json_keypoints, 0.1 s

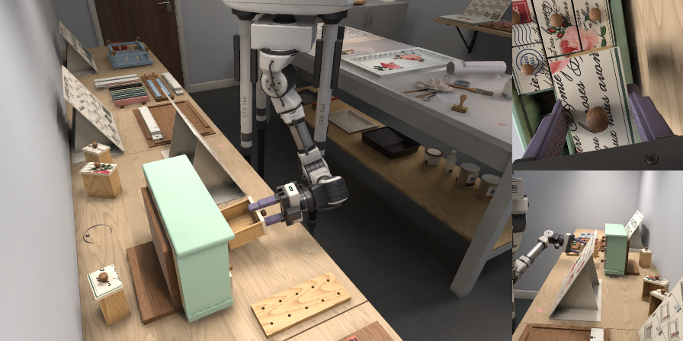R 720 36 107, 45 -87 -21, -17 15 -97, 57. Base. Camera 1406 208 718, -81 -20 -55, -24 97 0
{"arm": {"points": [665.8, 140.1, 132.0, 726.3, 30.4, 144.1, 713.4, 41.6, 69.6]}, "base": [0.0, 0.0, 0.000]}

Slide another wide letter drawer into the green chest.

{"arm": {"points": [675.3, 134.4, 115.8, 732.3, 24.1, 125.3, 724.1, 34.3, 60.1]}}
